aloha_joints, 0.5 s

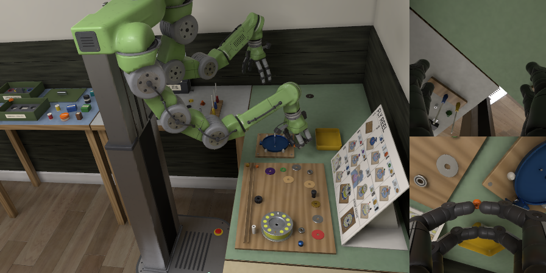R joints -32 22 13 74 141 119 42, 540 93 77, 16 13 -98, -64 77 0, 5, tips 18 -11 132, 18 10 131, -18 6 129, -18 -6 129. L joints 49 -27 89 52 116 152 -158, 333 485 179, 0 0 -100, 70 -71 0, 126, tips 18 74 147, 18 -74 147, -18 -74 147, -18 74 147. Torso joints 748. Base. Camera 538 -1178 1041, -24 78 -58, 97 21 -12
[0.853, -0.476, 1.561, 0.914, 2.029, 2.662, -2.759, 1.00, 0.018, 0.074, 0.147, 0.018, -0.074, 0.147, -0.018, -0.074, 0.147, -0.018, 0.074, 0.147, -0.550, 0.378, 0.234, 1.285, 2.467, 2.075, 0.730, 0.04, 0.018, -0.011, 0.132, 0.018, 0.010, 0.131, -0.018, 0.006, 0.129, -0.018, -0.006, 0.129, 0.748, 0.000, 0.000, 0.000]

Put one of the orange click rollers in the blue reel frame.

[0.852, -0.476, 1.561, 0.915, 2.029, 2.662, -2.759, 1.00, 0.018, 0.074, 0.147, 0.018, -0.074, 0.147, -0.018, -0.074, 0.147, -0.018, 0.074, 0.147, -0.754, 0.362, 0.285, 1.299, 2.443, 2.163, 0.568, 0.00, 0.018, -0.003, 0.127, 0.018, -0.003, 0.124, -0.018, -0.002, 0.124, -0.018, 0.002, 0.124, 0.748, 0.000, 0.000, 0.000]
